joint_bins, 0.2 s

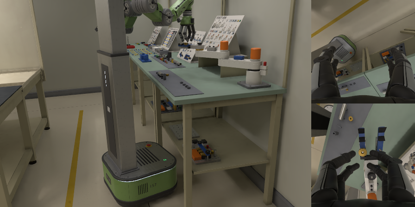R joints -27 -32 84 65 112 158 123, 395 -36 1038, 0 1 -100, 96 27 0, 32, tips 18 -25 146, 18 24 146, -18 17 146, -18 -17 146. L joints 100 -23 58 83 105 165 -128, 22 539 992, 0 0 -100, 69 73 0, 126, tips 18 74 147, 18 -74 147, -18 -74 147, -18 74 147. Torso joints 818. Base. Camera -643 -1604 1196, 42 85 -30, 89 -46 -4

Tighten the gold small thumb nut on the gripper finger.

127 126 142 109 143 113 55 64 128 129 128 128 127 128 128 128 128 128 128 128 128 128 128 128 128 128 128 255 128 128 128 128 128 128 128 128 128 128 128 128 128 128 128 128
